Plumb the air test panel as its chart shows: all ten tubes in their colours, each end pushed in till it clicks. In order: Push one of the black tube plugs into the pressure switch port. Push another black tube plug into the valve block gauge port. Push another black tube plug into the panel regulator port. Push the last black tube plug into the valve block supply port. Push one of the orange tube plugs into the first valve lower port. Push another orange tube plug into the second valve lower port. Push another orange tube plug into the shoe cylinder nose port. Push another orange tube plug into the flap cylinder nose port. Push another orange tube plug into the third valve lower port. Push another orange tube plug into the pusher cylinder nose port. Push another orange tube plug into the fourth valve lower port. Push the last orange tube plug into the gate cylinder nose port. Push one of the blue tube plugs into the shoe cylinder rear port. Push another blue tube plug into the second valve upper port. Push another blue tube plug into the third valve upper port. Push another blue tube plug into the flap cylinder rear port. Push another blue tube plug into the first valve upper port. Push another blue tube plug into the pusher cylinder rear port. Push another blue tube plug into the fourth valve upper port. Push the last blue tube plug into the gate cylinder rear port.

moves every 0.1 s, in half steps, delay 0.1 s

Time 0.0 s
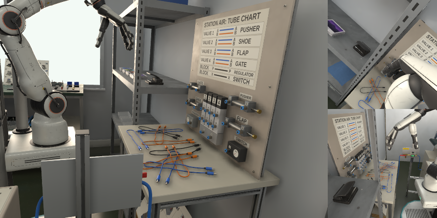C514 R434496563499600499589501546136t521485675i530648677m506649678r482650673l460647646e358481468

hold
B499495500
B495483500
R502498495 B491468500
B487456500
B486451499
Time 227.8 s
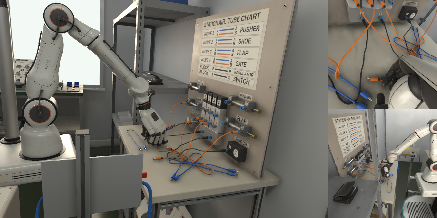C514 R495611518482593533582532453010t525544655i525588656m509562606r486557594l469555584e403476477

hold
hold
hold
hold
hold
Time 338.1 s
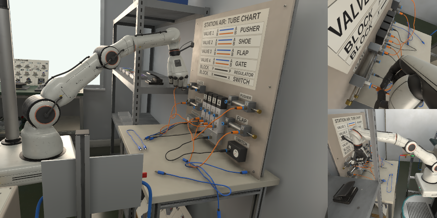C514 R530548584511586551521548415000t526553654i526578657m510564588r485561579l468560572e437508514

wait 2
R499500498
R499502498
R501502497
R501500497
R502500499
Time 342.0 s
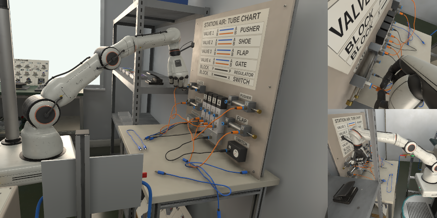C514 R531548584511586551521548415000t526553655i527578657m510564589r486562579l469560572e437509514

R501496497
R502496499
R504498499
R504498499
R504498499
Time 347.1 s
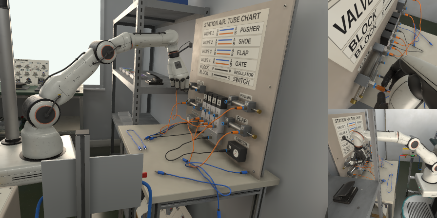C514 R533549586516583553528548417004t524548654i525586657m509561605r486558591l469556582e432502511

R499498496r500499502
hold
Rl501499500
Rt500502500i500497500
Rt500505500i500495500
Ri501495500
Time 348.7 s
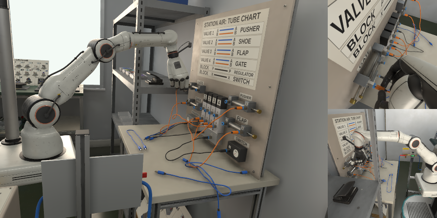C514 R533549586517583553528548417000t525553654i526580656m509561596r486557586l471557577e431501511

Rt501509496i502490495m500501496r499501496l500501497
R499496498t502515493i503485492r499501497l500501498
R500496500t502517492i503483491m500502498r499502498
R502496499t502518491i503482490m500502498l500501499
R502496499t502517492r500502499
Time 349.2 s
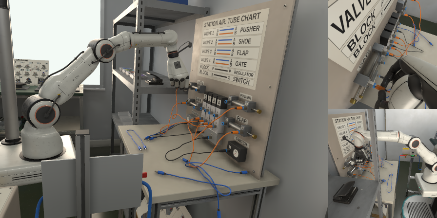C514 R533549586517583553528548417000t525554653i526580656m509563591r486559581l469559573e432502511

R504496500r500502498
R504492505i492484491l500500499
R507490508500496496500
R508492510
R505494509i496482489
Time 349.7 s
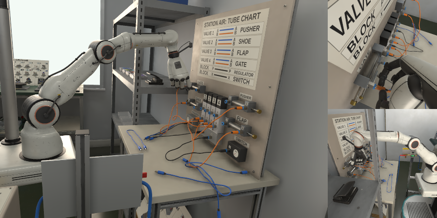C514 R534549586517583553527548417000t521555653i533581657m509564590r486561579l469559572e433503511

R508496510
R511496511
R512496510
hold
R505498509
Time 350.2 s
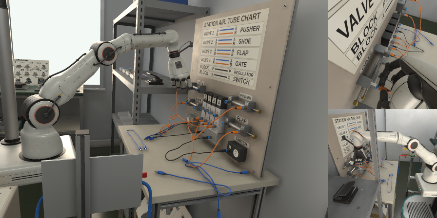C514 R535549586518583553527548417000t520556652i533580656m509564590r486561579l469559572e434505512

hold
hold
R507496506
hold
R506496504
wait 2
R504498505t505511495i496484491
R501498504t502504499i498495498
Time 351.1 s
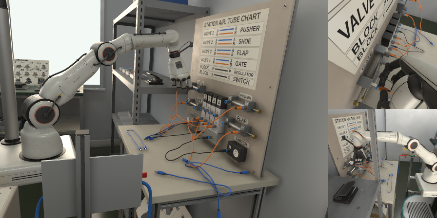C514 R535549586518583554527548417000t520556652i533580656m509564590r486561579l469559572e434504512

R497500503t500499500i501500500
Rt500499500i502501500
Rt500498500i501501500
Rt500498500i501501500
R498500501t502496500i499502500m500499505r500498503l501498503
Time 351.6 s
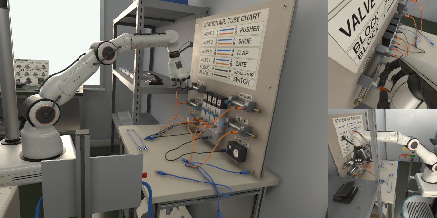C514 R535549587518583554529548417000t520554653i533583656m509564590r486561579l469559572e433504512

R497500499i498502501
R494500496m500499504l500499502
R489498494i498501500r500500502l500500502
R488496492i499500500
R490498491
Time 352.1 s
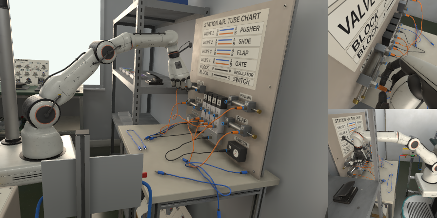C514 R534549586517583554529548417003t522550653i531586657m509563595r486559583l469557576e432502511

Rt501500501i499499500m500500503r500499503l501500502
Ri497500500m500499507l500500503
Rt501499501i496500500m500499508r500500503l500500504
Rt501499501m500500506r500500503
Rt502502501i498497500m499500504r500499507l501498505
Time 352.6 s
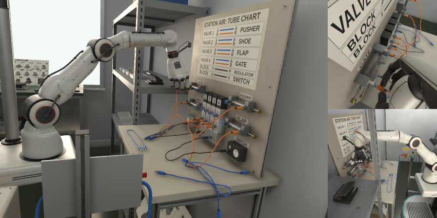C514 R533549586517583553529548417003t523549654i527585657m509561603r486558587l469557580e431501510

Rt501505501i499495500
Ri500495500m500500501l501499503
Rt500504500i500499500
Rt501502498i501496498m500500499r500500499l501500500
Rt501505496i501493496m500500496r500500496l501501496
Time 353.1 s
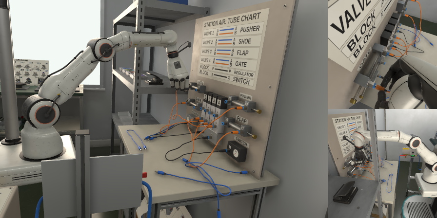C514 R533549586517583553529548417000t524553655i526583658m509561605r486557594l470556585e431501510

Rt501507495i501490494m500500495
Ri501492495m500500495r500500496l501501496
Rt501508497i502492496m500500495r500500496l501501497
Rm500500496r500500496l500501497
Rm500500496r500501496l500501497
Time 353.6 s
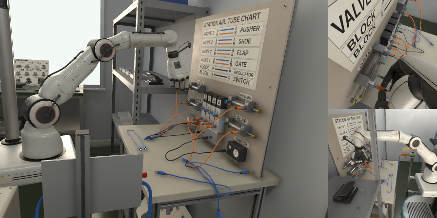C514 R533549586517583553529548417000t525553654i526581656m509562597r486557587l470557579e431501510

Rt501509496i501490495m500500496r500501496l500501497
Rt502515493i503484492m500500496r499501496l500501497
R500496500t502517491i503482490m500501496r499501497l500501497
Rt502517491r499502498
R503496501i502482490m500502498r500502498l500501498
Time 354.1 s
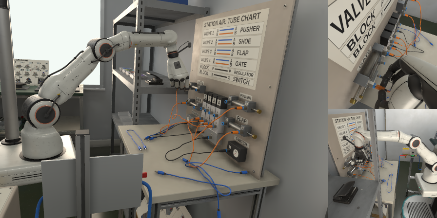C514 R533549586517583553529548417000t524554653i526581656m509562591r486558581l469559574e431501510

Rr500502498
R503496501m500501499
R505496502
R508496505
R511494506
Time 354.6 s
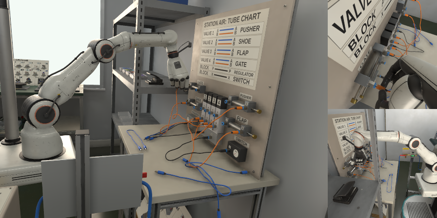C514 R533549586517583553528548417000t524554653i526581656m509564589r486560580l469560572e432502511

R513494506
R510496505
R510494505
hold
hold
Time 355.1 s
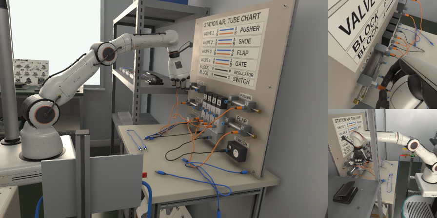C514 R535549587517583554528548417000t522555652i526582656m509564589r486560580l469560572e434505513

hold
R504496500
R499498496
R496498495
R495498493
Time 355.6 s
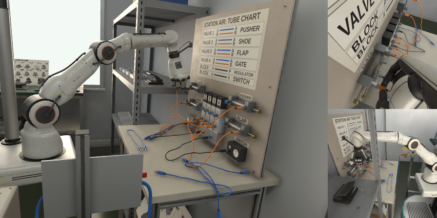C514 R535549587518582554528548417000t523555653i526581656m509564589r486560580l469560572e433504512

R495498493
hold
R496498495
hold
Rt502513494i502486493
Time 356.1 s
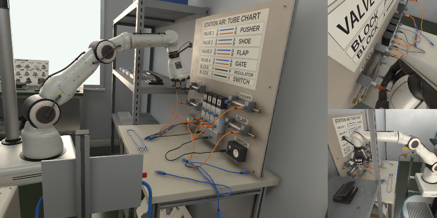C514 R534549586517583553529548417000t523554653i526581657m509564589r486560580l469560572e432502511

Rt501504498i501495498
R499498496t500499500i500501500
R499498498t500499500
Rt500499499i500502499
R501498497t500498499i500502499
Rt500494501i499505500m500499502r500499502l500499502
R495492493t501493501i499506500m500499508r500496504l500500504
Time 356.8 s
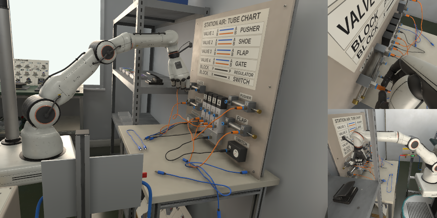C514 R534549586517583553529548417001t523551653i526584656m509564589r486560580l469560572e433503511

R486486486500498500500t501495501m500497511r500498508l500498505
R480476476498490501500t501498501i500501500m500499510r500499506l501497508
R476468466498482501500t500499501m500500507r500500504
R478464459496470501500m500500503r500500503l501500502
R482462453494460502500m500500503r500500503l501500502
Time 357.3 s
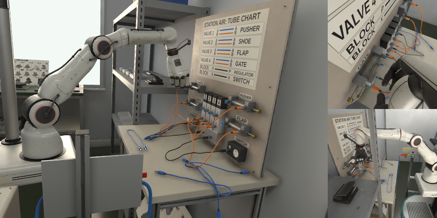C514 R530544581511583554538547420010t524544655i525589657m509562603r486557588l469556582e427495504

R487466454493452503500r500500503
R489472455493448503500r500500503
R491480459494448502500r500500503l500499502
R491484460494446502500
R490490463494446502500
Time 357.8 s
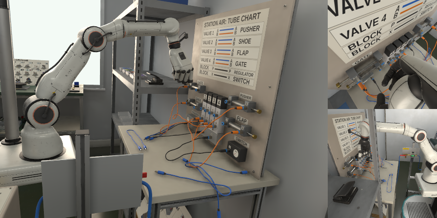C514 R526537569485586548570544443010t524544655i525589657m509561605r486557593l470556584e425490496

R487500466494446502500t500497500i499503500
R484510470496446501500t500495500i499505500
R482516470499446503500
R479524474500446504500
R476532477500448506500
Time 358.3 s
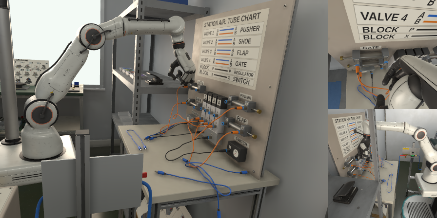C514 R521540560461587530588545485017t524540655i524594657m509562605r486557594l469555585e426489491

R473540480503448507500
R471544479505446507500
R466544479507448506500
R464544478508448505500
R461542476510448505500
